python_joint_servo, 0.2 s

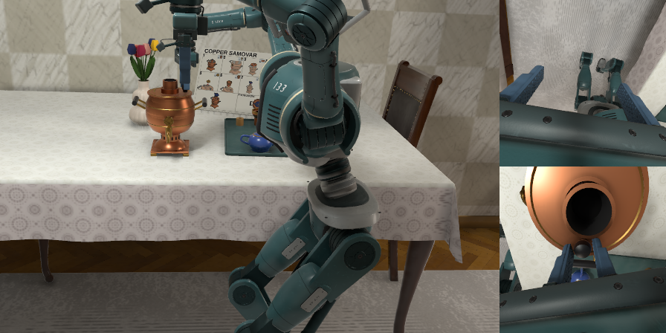R joints 1 120 -9 94 -60 81 -19, 364 -523 1025, 0 0 -100, 29 -96 0, 29. L joints -13 144 46 95 145 -101 40, 352 224 1230, 0 0 -100, 0 -100 0, 110. Torso joints 340. Base. Camera 334 1353 1466, -11 -92 -37, -99 9 5
right.servo_j([0.022, 2.099, -0.165, 1.636, -1.045, 1.417, -0.326])
right.gripper.move(0.029)
left.servo_j([-0.223, 2.506, 0.804, 1.656, 2.533, -1.766, 0.696])
left.gripper.move(0.110)
torso.move(0.340)
base.move(0.000, 0.000, 0.000)

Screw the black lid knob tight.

right.servo_j([0.035, 2.053, -0.134, 1.637, -1.091, 1.457, -0.608])
